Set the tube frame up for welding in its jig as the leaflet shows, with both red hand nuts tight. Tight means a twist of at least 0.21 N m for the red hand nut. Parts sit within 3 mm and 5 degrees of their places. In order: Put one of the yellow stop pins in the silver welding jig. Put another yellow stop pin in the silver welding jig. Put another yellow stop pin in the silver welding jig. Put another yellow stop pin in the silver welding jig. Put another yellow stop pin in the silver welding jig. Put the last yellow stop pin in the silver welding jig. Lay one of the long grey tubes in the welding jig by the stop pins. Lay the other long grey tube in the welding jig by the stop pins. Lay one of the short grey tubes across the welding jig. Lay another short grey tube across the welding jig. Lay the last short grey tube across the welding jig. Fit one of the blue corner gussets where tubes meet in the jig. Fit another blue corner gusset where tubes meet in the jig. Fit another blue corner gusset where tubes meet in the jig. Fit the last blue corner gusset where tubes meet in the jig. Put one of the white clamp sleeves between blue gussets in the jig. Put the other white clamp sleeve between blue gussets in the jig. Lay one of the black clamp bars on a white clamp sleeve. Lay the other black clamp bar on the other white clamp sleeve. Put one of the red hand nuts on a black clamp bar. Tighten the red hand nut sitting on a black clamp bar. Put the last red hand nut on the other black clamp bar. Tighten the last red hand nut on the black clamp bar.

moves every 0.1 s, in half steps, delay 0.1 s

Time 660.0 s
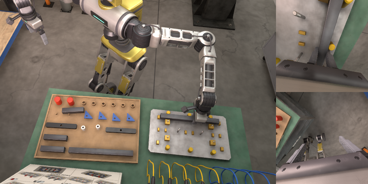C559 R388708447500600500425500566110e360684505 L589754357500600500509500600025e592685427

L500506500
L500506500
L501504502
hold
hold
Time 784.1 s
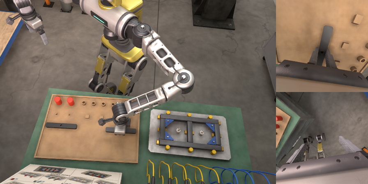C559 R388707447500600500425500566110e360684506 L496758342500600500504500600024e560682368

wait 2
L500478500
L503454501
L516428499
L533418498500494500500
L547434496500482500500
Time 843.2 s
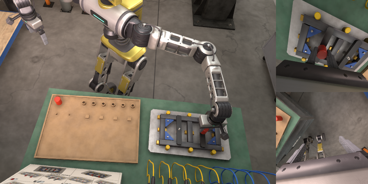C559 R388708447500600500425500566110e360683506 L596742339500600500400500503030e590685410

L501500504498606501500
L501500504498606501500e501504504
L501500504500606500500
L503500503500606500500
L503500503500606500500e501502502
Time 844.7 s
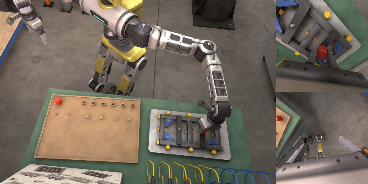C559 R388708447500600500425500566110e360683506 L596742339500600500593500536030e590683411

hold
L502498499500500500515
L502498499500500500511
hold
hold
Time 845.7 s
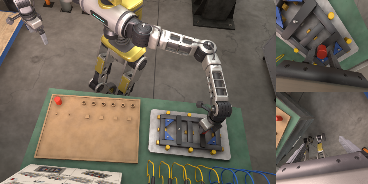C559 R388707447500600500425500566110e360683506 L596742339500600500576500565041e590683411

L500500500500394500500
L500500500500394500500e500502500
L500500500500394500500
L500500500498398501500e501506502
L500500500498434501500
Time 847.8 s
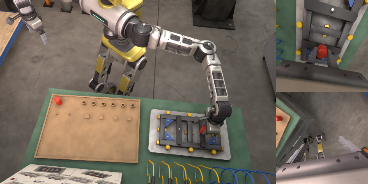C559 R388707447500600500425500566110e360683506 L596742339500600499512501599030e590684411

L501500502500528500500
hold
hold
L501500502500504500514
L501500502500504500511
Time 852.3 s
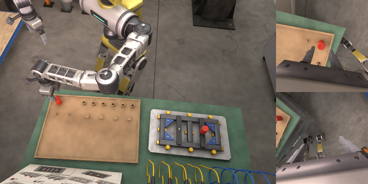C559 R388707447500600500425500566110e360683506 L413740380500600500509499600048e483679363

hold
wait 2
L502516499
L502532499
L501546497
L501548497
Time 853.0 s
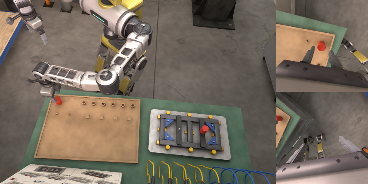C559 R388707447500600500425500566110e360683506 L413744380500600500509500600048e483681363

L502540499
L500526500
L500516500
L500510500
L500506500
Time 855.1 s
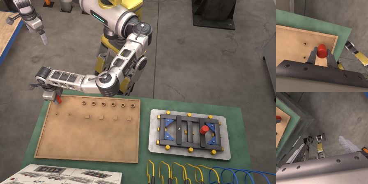C559 R388707447500600500425500566110e360683506 L413749380500600500509500600030e483684363

L528412496500494500500
L555420489499486498500
L582442481499476498500
L599466476500470500500
L607486475502466499500e610486476
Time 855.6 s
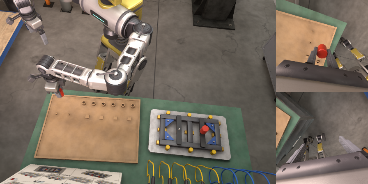C559 R388707447500600500425500566110e360683506 L427728377500600499496501600030e500673357

L610496476501466497500
L610502476501468497500
L610504476500468500500
L611506474500468500500
L613506471501468497500
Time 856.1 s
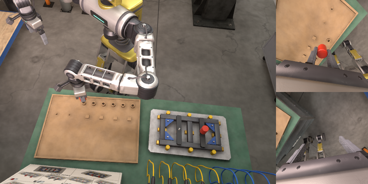C559 R388707447500600500425500566110e360683506 L456727370499600500467500594030e530673356

L612504470501466497500
L612500470499466498500
L613500471499468498500
L613502471500468500500
L611502472500468500500
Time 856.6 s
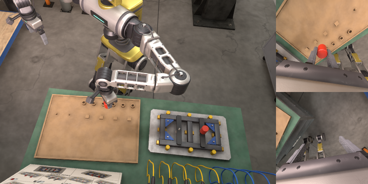C559 R388707447500600500425500566110e360683506 L483728363500600500442500582030e555676365

L607500475501468497500
L606500478501468497500
L607500475500468500500
L611500472500468500500
L612502470499468498500e544514574
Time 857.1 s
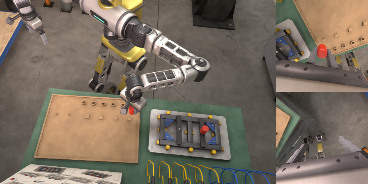C559 R388707447500600500425500566110e360683506 L512728356499600500421499561030e578680385

L610502470499468498500e536518568
L608500471500468500500
L607500473499468498500
L605500474499470498500
L605502474499470498500e510510532
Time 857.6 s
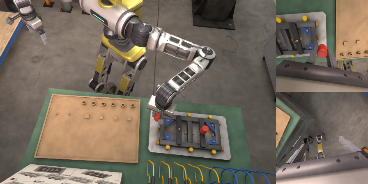C559 R388707447500600500425500566110e360683506 L541728348500600500406500535030e587683403

L603508474500470500500
L585524478500474500500
L562536483499480498500
L535536491499488498500
L514526498
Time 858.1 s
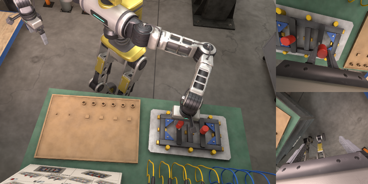C559 R388707447500600500425500566110e360683506 L565733342500600501401500511030e589684409

L503518501
L499514503
L498508501
hold
hold
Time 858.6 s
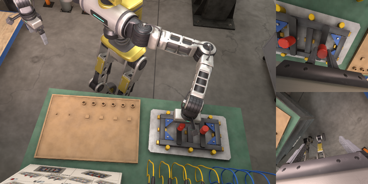C559 R388707447500600500425500566110e360683506 L567738342500600500400500509030e589684410

L500500500
L500504500
L501508502498500501500
L501508502
L501508502
L500508500
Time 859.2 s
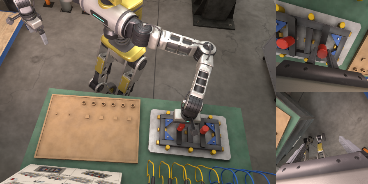C559 R388707447500600500425500566110e360683506 L567740342500600499400500509030e590684411

L500508500
L500506500
L499504498
hold
hold
L499502498499544498500e500504500
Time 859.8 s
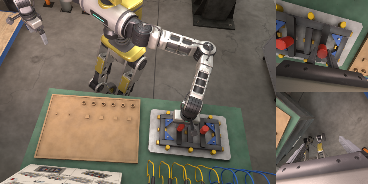C559 R388707447500600500425500566110e360683506 L567741342500600500400500509030e590684410

L499502498499586498500
L499502498499604498500e500502500
L499502498499606498500
L500502500499606498500
L500502500499606498500e501498502
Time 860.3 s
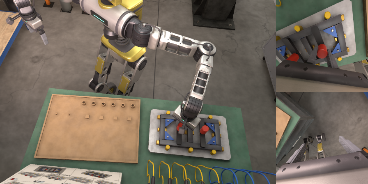C559 R388707447500600500425500566110e360683506 L567741342500600500429500570030e590684410

L498502501499606498500
L498502501499606498500e501498502
L499502503499606498500
L497502503499606498500e501498504
L497502503499608498500
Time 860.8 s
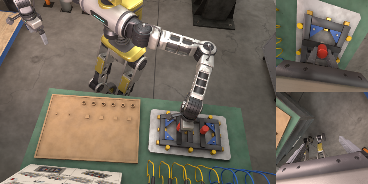C559 R388707446500600500425500566110e360683506 L568741341500600500517500599030e590683410

L497502503499608498500e501498504
L499502504499606498500
L499502504500606500500e502500506
L500502506499606498500
L500500506499598498500e502500506
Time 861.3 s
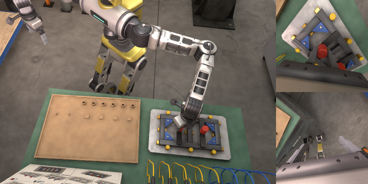C559 R388708447500600500425500566110e360683506 L568741341500600500591500541030e590682410

L500500506500562500500
L502500506500524500500
hold
hold
L501498502
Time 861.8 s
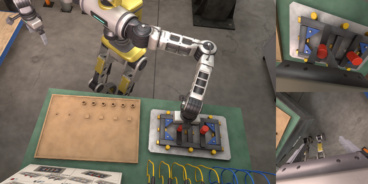C559 R388707446500600500425500566110e360683506 L567741341500600499600500495030e590682410

hold
hold
hold
L500500500
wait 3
L500500500500500500514
L500500500500500500511
hold
L501500502500472500500
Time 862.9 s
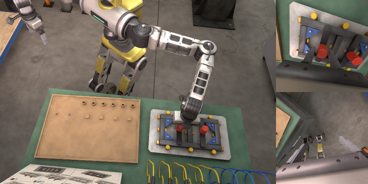C559 R388707447500600500425500566110e360683506 L567741341500600500600500495041e590682410

L501502504500430500500
L501502504500400500500e501502504
L499502503500392500500
L498500501500392500500e501504502
L500498500498392501500
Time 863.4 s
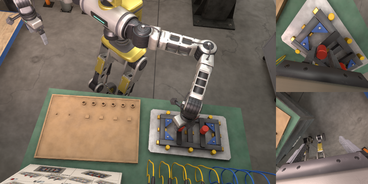C559 R388707447500600500425500566110e360684505 L567741342500600500577500564041e590682410

Re501500502 L500498500498390501500e501506502
L500500500501390502500
L499502498501392502500e499502498
L502502499500392500500
L500498500500392500500e501504502
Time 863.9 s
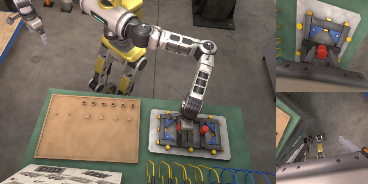C559 R388708447500600500425500566110e360684505 L567741342500600500497500600041e590683410

L501498502500392500500
L500500500500390500500e501506502
Re499496504 L500502500500390500500
L500502500498392501500e501504502
L500500500498392501500
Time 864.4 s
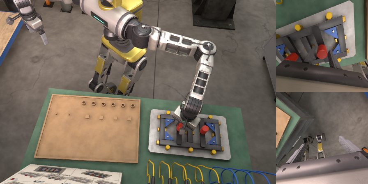C559 R388707447500600500425500566110e360684505 L567741342500600500409500542041e590683410

L500500500500390500500e498508501
L500498500500390500500
L500500500500392500500e500504500
L501502502500392500500
L498498501501392502500e500506500
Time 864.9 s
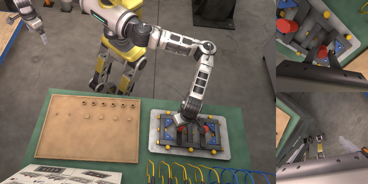C559 R388708447500600500425500566110e360684506 L567741342501600500416500446041e590684410

L500500500501392502500
L500502500500390500500e500504500
L499500498500390500500
L499498498500392500500e500504500
L500500500500392500500
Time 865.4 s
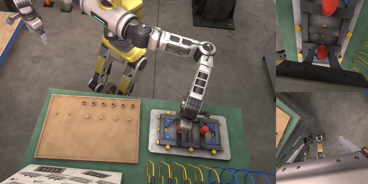C559 R388708447500600500425500566110e360684505 L567741341500600500491500400041e590685410

L498500501500418500500e500504500
L500500500500462500500
hold
L500500500
L500500500500500500460
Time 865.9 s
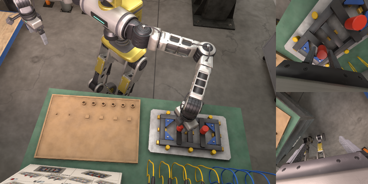C559 R388707447500600500425500566110e360684505 L567741341500600500546500411041e590685410

hold
hold
hold
L500500500500512500500
L500500500500550500500
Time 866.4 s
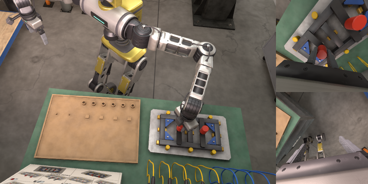C559 R388707447500600500425500566110e360684505 L567741341500600500546499411030e590685410

L498500501500588500500e501498502
L498500501500606500500
L498500501500608500500e500500500
L501500502500608500500
L501500502500610500500e500498500
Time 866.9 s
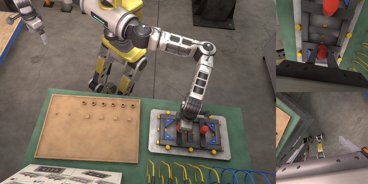C559 R388708447500600500425500566110e360684505 L567741341500600499474500403030e590685410

L501500502499610498500
L501500502499608498500e498502501
L501500502499608498500
L501500502499610498500e500500500
L501500502499610498500
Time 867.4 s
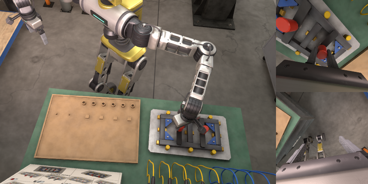C559 R388707446500600500425500567110e360683506 L567741341500600500405500470030e590684410

L501500502499608498500
L501500502499608498500e501496502
L501500502499610498500
L503500501499610498500e501498504
L503500503499608498500
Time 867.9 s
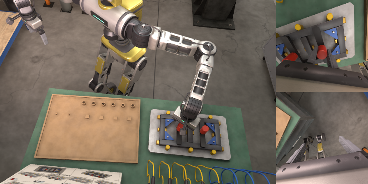C559 R388707447500600500425500566110e360684506 L567741341500600500431500573030e590683410

L503500503499608498500e501500504
L503500503497608499500
L503500501497608499500e501500504
L503500501497610499500
Re501500502 L503500501497610499500e501502504
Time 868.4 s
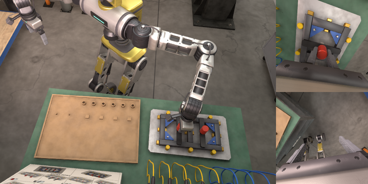C559 R388707446500600500425500566110e360684505 L567741342500600500514500599030e590683410

L503500501497608499500
L503500501497608499500e501498504
L501500502497610499500
L501500502498610501500e501502504
Re499494504 L500500500498598501500
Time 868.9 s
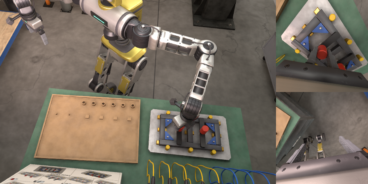C559 R388708447500600500425500566110e360685505 L567741341500600500595500531030e590682410

L500500500498560501500
hold
hold
hold
L500500500498500501514
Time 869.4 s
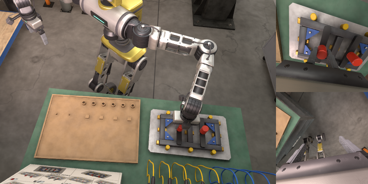C559 R388707447500600500425500566110e360684506 L567742341500600500600500495030e590681410

L500500500498500501511
hold
hold
L500500500500490500500e501506502
L500500500500450500500e500506500
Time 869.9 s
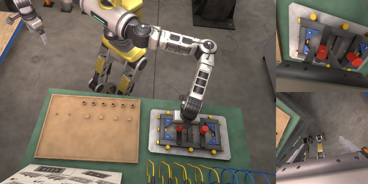C559 R388707447500600500425500566110e360684506 L567742341500600499600500496041e590681410

L500500500500412500500
Re500502500 L500498500500394500500e500504500
L500500500500392500500
L499500498500392500500e500502500
L500500500500390500500
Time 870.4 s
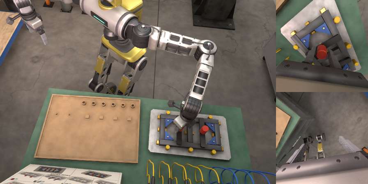C559 R388707447500600500425500566110e360684505 L567741342501600500563500578041e590682410

L500500500498390501500e501504502
Re501492502 L500500500498392501500
L500500500499392503500e501504502
L500500500501390502500e500506500
L501502502500390500500
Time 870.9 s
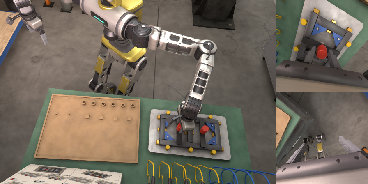C559 R388708447500600500425500566110e360683506 L567742342500600499477501597041e590682410

L500500500500392500500e498504501
Re501494502 L500500500500392500500
L499500498498392501500
L500500500500392500500
L500498500500390500500
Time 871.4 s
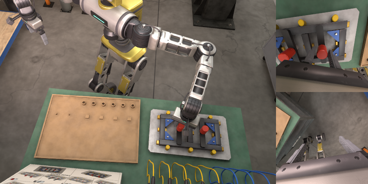C559 R388707447500600500425500566110e360683506 L567741342500600499403500524041e590684410

L501500502500390500500e500500500
L500500500500392500500
L500500500501392502500e501504502
L500500500498390501500
L500500500498390501500e501504502
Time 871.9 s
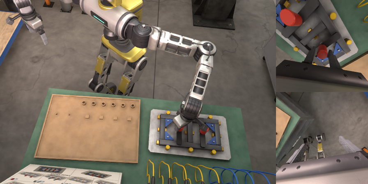C559 R388708447500600500425500566110e360684506 L567742342500600500422500438041e590684410

L500500500500392500500
L500500500501392502500e498508501
Re501494502 L500500500501392502500
L500502500500390500500
L501502502502400499500
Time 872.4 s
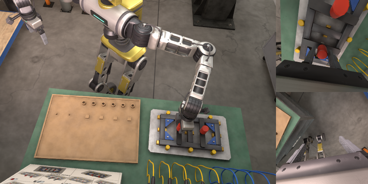C559 R388708447500600500425500566110e360683506 L567742341500600499511499401041e590686411

L500498500500440500500
L500500500
hold
hold
L500500500500500500460
hold
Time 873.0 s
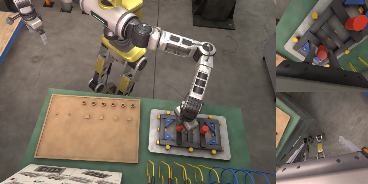C559 R388707447500600500425500566110e360683506 L567742341500600500546499411041e590686411

hold
hold
L498500501500510500500
L499500503500550500500
L499500503500590500500e500498500
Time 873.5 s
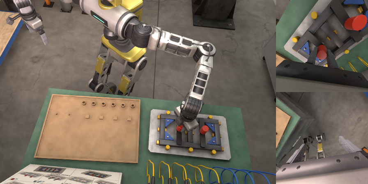C559 R388707447500600500425500566110e360683506 L567742341500600499544499410030e590686411

L499500503502606499500
L499500503502610499500e499500498
L499500503500610500500
L499500503501610497500e500500500
L499500503501612497500
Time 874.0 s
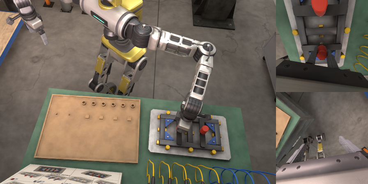C559 R388707446500600500425500566110e360683506 L567742341500600499447499415030e590685410

L499500503499612498500
L499500504499610498500e501498502
L499500504499610498500
L499500504499610498500e501498502
L501500504499612498500
